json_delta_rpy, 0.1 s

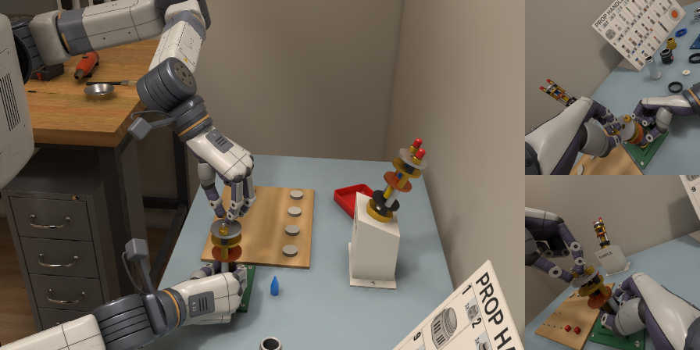R 539 -107 864, 5 93 -36, 99 -1 12, 7, tips 22 31 124, 17 63 125, 6 43 72, -10 40 64, -21 39 58. L 537 -81 964, 2 0 -100, -94 34 -2, 5, tips 15 -37 124, 24 -57 126, 6 -57 125, -10 -42 57, -22 -42 51. Base. Camera 677 -840 1475, -9 86 -50, 99 11 1

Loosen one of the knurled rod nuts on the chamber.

{"right": {"grip": 0.09}, "left": {"rotation": {"roll": 0.0, "pitch": -0.1, "yaw": 10.5}, "grip": 0.00}}
